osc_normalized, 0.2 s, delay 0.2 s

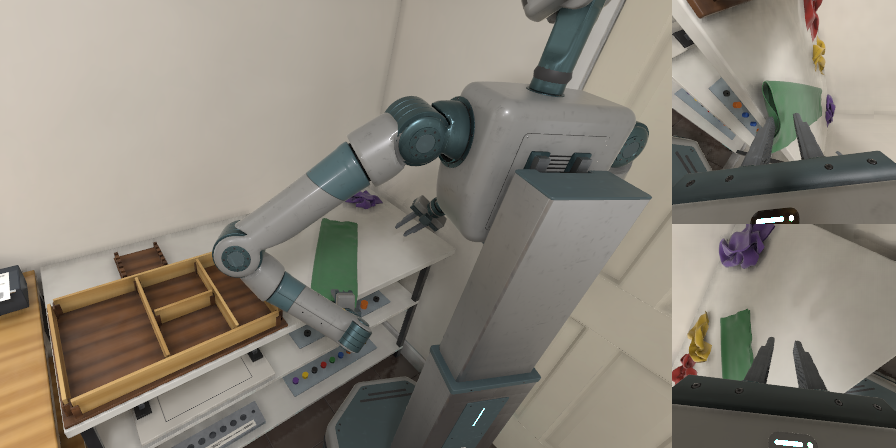R 494 -28 79, 47 33 -82, -43 -72 -54, 34. L 204 297 30, 88 -7 -47, 47 -4 88, 34. Base. Camera -566 563 855, 79 -24 -56, -21 -97 12

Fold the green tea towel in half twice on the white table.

[0.000, 0.000, 0.000, 0.000, 0.000, 0.000, 0.47, 0.005, -0.010, -0.007, 0.000, 0.000, -0.082, 0.47, 0.000, 0.000, 0.000]
